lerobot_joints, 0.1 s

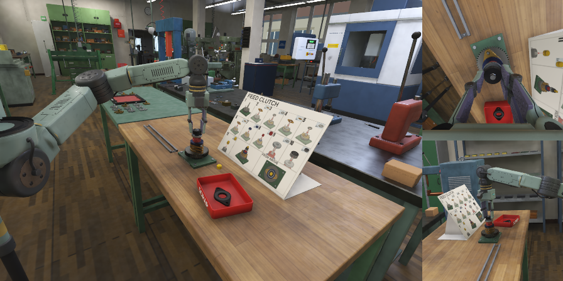R joints -59 111 83 77 71 101 -96, 770 173 1001, 0 0 -100, 97 -26 0, 34. Torso joints 619. Base. Camera 406 -575 1304, 46 80 -39, 87 -49 4
{"j1.pos": -58.6, "j2.pos": 110.6, "j3.pos": 83.1, "j4.pos": 76.6, "j5.pos": 71.2, "j6.pos": 101.1, "j7.pos": -96.1, "grip.pos": 29, "t1.pos": 618.5, "forward.pos": 0.0, "left.pos": 0.0, "turn_left.pos": 0.0}

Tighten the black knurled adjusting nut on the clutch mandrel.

{"j1.pos": -58.4, "j2.pos": 108.9, "j3.pos": 81.1, "j4.pos": 76.7, "j5.pos": 73.3, "j6.pos": 102.7, "j7.pos": -69.2, "grip.pos": 20, "t1.pos": 618.6, "forward.pos": -0.2, "left.pos": 0.2, "turn_left.pos": 0.0}
